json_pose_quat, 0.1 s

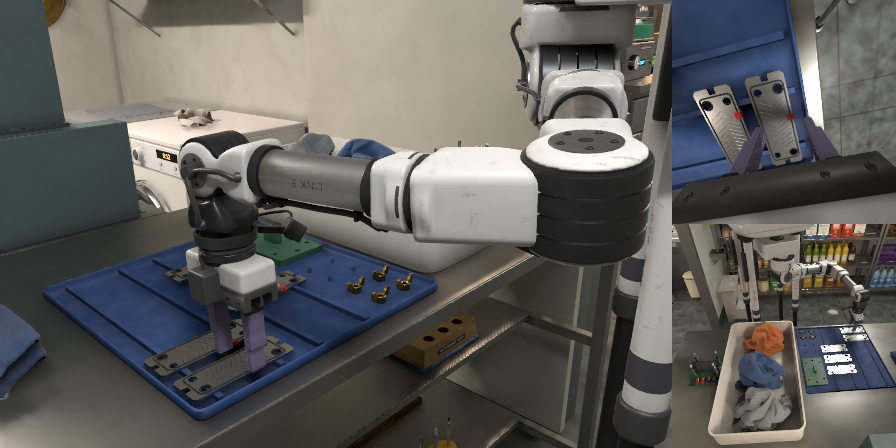R 561 327 40, -3 2 -100, -93 36 4, 54. Base. Camera 205 821 403, 39 -86 -33, -91 -40 -3
{"arm": {"position": [0.561, 0.327, 0.040], "rotation": [0.007, 0.566, -0.824, -0.017], "gripper": 0.054}, "base": [0.000, 0.000, 0.000]}

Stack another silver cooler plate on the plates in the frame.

{"arm": {"position": [0.571, 0.323, 0.041], "rotation": [-0.001, 0.567, -0.824, -0.002]}}
